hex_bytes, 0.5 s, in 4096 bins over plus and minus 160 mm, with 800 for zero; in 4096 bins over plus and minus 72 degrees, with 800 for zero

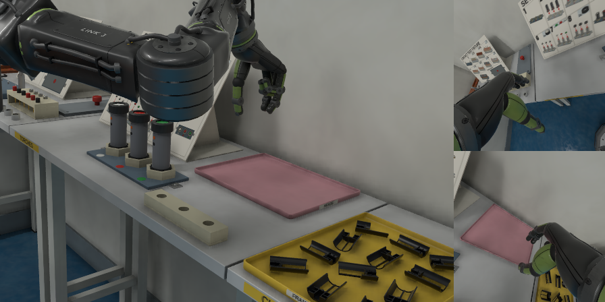R 68 226 996, -1 100 0, 79 0 61, 55, tips 15 12 125, 24 82 125, 7 82 125, -10 40 66, -21 39 60. L -550 240 1317, 1 100 0, -46 0 -89, 96, tips 15 12 123, 21 -106 124, 4 -106 125, -13 -107 122, -28 -104 102. Base. Camera 422, 2 31 95, 100 -7 0

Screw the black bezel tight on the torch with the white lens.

67A8698C67FC7FD7DB6E9800800800800800800800800800800800800800800800800800800800800800000800800800800800800800800800800800800800800800800800800
